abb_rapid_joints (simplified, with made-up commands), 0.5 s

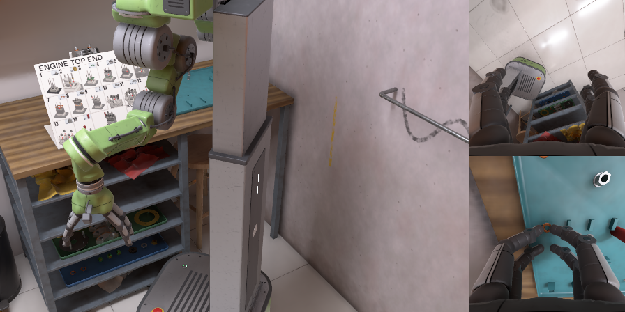R joints 86 45 9 32 33 -104 -103, 116 -777 827, 0 0 -100, 65 76 0, 8, tips 18 -12 147, 18 12 147, -18 13 146, -18 -13 146. L joints 87 -64 96 73 130 134 -115, 95 468 925, 0 0 -100, 93 37 0, 126, tips 18 74 147, 18 -74 147, -18 -74 147, -18 74 147. Torso joints 738. Base. Camera -506 1272 1782, 26 -80 -54, -95 -32 2
T_ROB_R: MoveAbsJ [86.4,45.2,8.6,32.5,32.6,-104.1,-102.9], v10, fine, tool0;
T_ROB_R: g_MoveTo 8.1;
T_ROB_R: Set_thumb [18.5,-12.0,146.7];
T_ROB_R: Set_index [18.4,12.0,146.7];
T_ROB_R: Set_middle [-18.4,12.7,146.4];
T_ROB_R: Set_ring [-18.4,-12.6,146.3];
T_ROB_L: MoveAbsJ [87.0,-64.0,96.2,73.4,130.4,134.1,-114.9], v10, fine, tool0;
T_ROB_L: g_MoveTo 126.1;
T_ROB_L: Set_thumb [18.4,74.0,146.6];
T_ROB_L: Set_index [18.4,-74.1,146.5];
T_ROB_L: Set_middle [-18.4,-74.1,146.5];
T_ROB_L: Set_ring [-18.4,74.1,146.5];
Set_torso [738.0];
Set_base [0.0,0.0,0.0];

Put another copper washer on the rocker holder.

T_ROB_R: g_MoveTo 0.0;
T_ROB_R: Set_thumb [18.5,-5.3,146.7];
T_ROB_R: Set_index [18.4,7.5,146.7];
T_ROB_R: Set_middle [-18.4,6.7,146.5];
T_ROB_R: Set_ring [-18.4,-6.6,146.4];
T_ROB_L: MoveAbsJ [87.0,-64.1,96.2,73.5,130.4,134.1,-114.9], v10, fine, tool0;
Set_base [0.0,-0.1,0.0];
